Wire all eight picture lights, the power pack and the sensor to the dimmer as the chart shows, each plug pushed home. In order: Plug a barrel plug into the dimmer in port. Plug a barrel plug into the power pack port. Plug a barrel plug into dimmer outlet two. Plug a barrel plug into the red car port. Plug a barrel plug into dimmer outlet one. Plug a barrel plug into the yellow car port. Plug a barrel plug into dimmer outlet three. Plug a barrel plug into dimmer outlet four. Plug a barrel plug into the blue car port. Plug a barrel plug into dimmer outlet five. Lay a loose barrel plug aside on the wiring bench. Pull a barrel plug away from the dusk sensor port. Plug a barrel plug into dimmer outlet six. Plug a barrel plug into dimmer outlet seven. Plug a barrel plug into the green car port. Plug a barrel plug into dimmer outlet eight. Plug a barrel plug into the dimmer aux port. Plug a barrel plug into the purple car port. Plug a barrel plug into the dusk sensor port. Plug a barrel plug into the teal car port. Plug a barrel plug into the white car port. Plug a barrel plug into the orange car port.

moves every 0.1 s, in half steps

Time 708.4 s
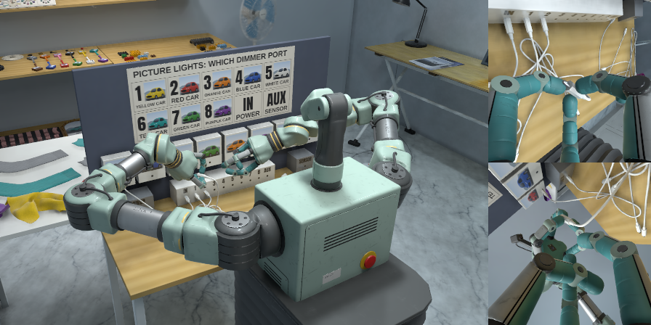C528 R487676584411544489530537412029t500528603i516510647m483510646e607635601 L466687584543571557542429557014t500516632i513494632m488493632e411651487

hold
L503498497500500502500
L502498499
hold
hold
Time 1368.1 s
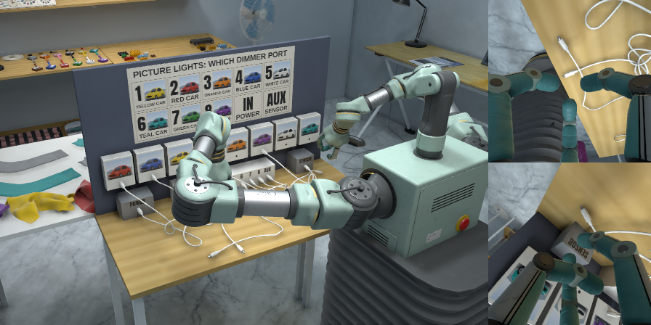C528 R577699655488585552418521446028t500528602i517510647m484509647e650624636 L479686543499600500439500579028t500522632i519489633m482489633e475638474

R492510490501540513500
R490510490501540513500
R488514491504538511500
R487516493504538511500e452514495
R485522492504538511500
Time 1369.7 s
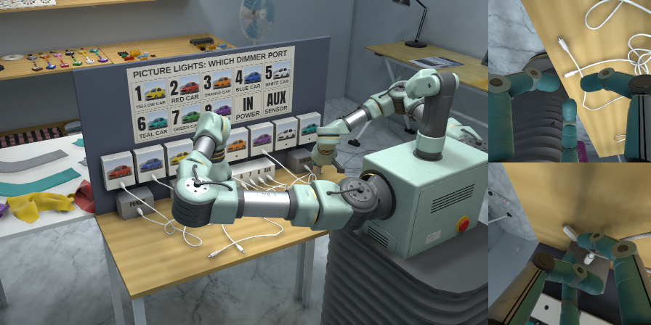C528 R571716657503582558401509492028t500528602i517510647m484509647e633639636 L479686543499600500439500579028t500522632i519489633m482489633e475639474

R503506503
R503514507
R504520511
R503518513
R503518513
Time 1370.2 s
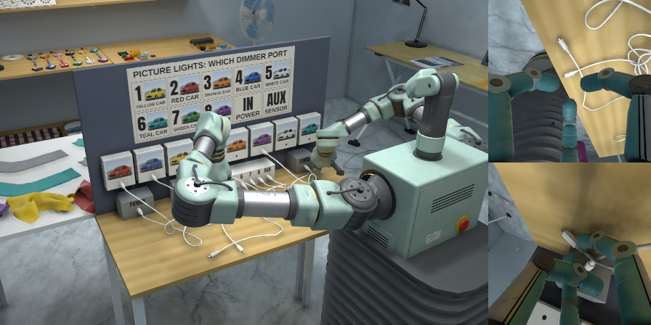C528 R572720659503582557401509492028t500528602i517510647m484509647e633641637 L479686543499600500439500579028t500522632i519489633m482489633e475639474

R502514511
R502510509
R503506507
R503504503
hold
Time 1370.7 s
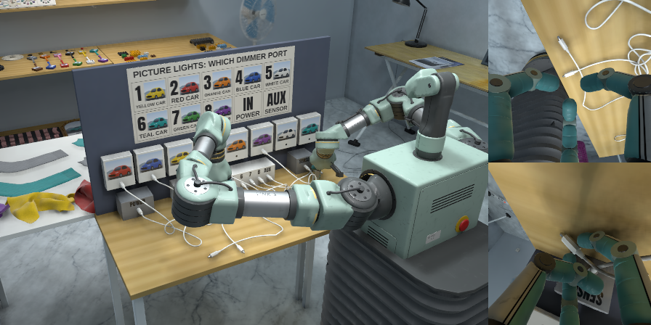C528 R571723661503582557401509492028t500528602i517510647m484509647e633644637 L479686543499600500439500579028t500522632i519489633m482489633e475639474

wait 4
R502498500
hold
R502500500
hold
hold
hold
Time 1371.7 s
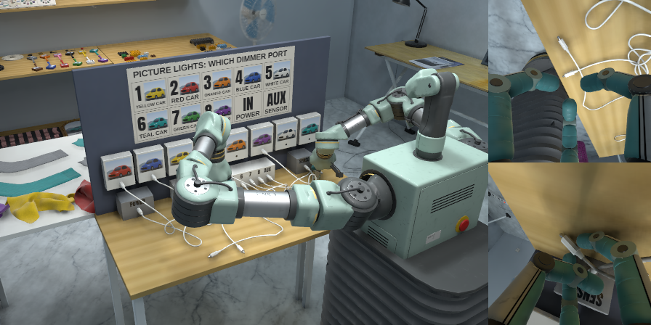C528 R571723661503582557401509492028t500528602i516509646m484509647e633644637 L479686543499600500439500579028t500522632i519489633m482489633e475639474

Ri502501501
hold
Ri503501501
Ri502501501m505497501
Ri495497500
hold
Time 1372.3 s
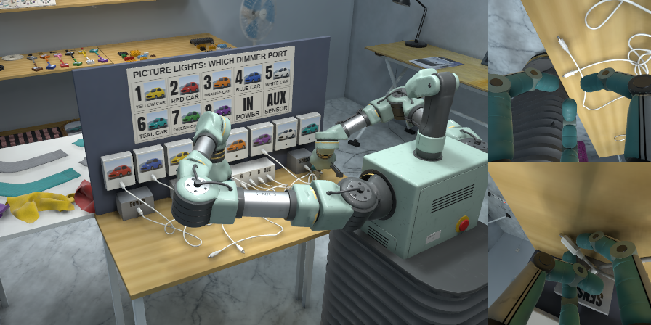C528 R571723661503582557401509492024t500528602i515508647m487507648e633644637 L479686543499600500439500579028t500522632i519489633m482489633e475639474

Rm506497499
Rm507497498
Ri497499500
Rm508498498
Rm509498497
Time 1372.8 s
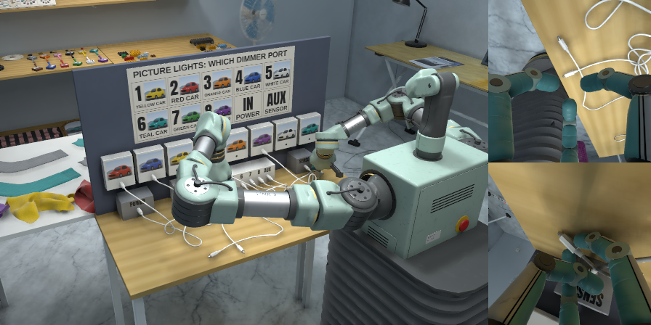C528 R571723661503582558401509492021t500528602i514507648m489505648e633644637 L479686543499600500439500579028t500522632i519489633m482489633e475639474

Ri496499499m510498496
Rm512498494
hold
hold
R504486493t500500498m503500499
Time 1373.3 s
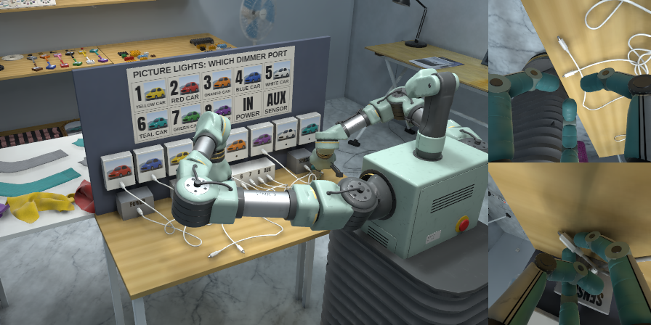C528 R571723661503582558401509492020t500528602i515506648m491504647e633644637 L479686543499600500439500579028t500522632i519489633m482489633e475639474

R503472486m504500498
R503452480500498500500t500500499m506500497
R505444479500494498500m508500496
R510442482499482496500t500500501m510499495
R513452487496472493500m512500495
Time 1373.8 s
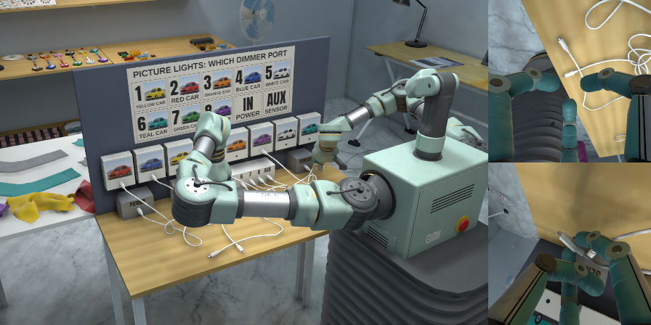C528 R572713657500582557402511485020t500528601i516507649m492504646e635637637 L479686543499600500439500579028t500522632i519489633m482489633e475639474

R512462491494464490500
R512470494494462488500
R509474496497460487500
R509478498497460487500
R508480500499460487500
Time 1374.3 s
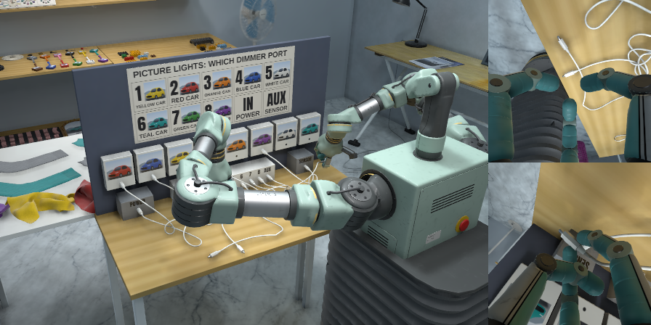C528 R574707656492584553412519456020t500528602i518508650m495503645e643632637 L479686543499600500439500579028t500522632i519489633m482489633e475639474

R508480502499460487500
R508482502501460486500e519480498
R505482503501462486500
R505482503504462484500
R503482503504462484500
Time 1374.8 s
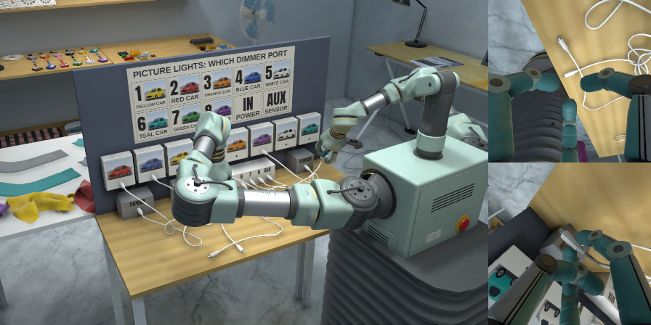C528 R574703656485585551432529432020t500528602i518508650m495503645e648627637 L479686543499600500439500579028t500522632i519489633m482489633e475638474

R503482505506462485500
R503484507506462485500
R504486507508462483500
R502484509510462484500
R500486508511464486500
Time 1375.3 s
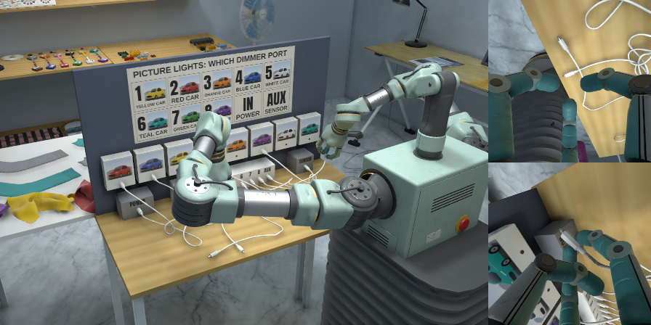C528 R574700658481584551460540418020t500528602i518508650m496503645e650624636 L480686543499600500439500579028t500522632i519489633m482489633e475638474

R500488508511464486500e503484495
R500488508511462486500
R500486508513462489500
R500486508512462491500
R498486508512462493500
